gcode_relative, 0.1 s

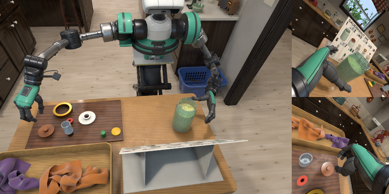R 557 -613 148, 8 -3 -100, 90 -43 8, 29, tips 15 25 124, 24 69 125, 6 69 125, -10 40 66, -21 39 59. L 565 113 104, 28 -94 -20, -96 -29 -1, 96, tips 15 25 115, 21 -119 116, 4 -119 117, -13 -120 113, -28 -116 93. Base. Camera 1069 -250 760, -67 14 -73, 15 99 5

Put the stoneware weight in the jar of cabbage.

T1 G91 G1 X-0.8 Y-4.2 Z-19.6 A-0.1 B-0.1 C-0.2 S29.3
